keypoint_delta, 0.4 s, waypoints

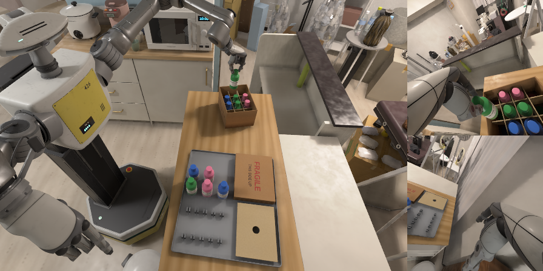R -238 469 117, 0 100 0, 88 0 -48, 71, tips 9 -10 133, 17 108 136, 6 47 81, -11 43 72. L 164 658 948, 0 100 0, -90 0 -44, 10, tips 15 -32 134, 17 -68 136, 7 -49 67, -11 -47 61. Base. Camera 900, 0 78 62, 100 0 0

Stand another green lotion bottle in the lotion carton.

R500500499496500503504501499t500500500i500505499m500500501r500500500 L502500509508500505489500496t501487496i502514496m500501501r500500500 B500500500
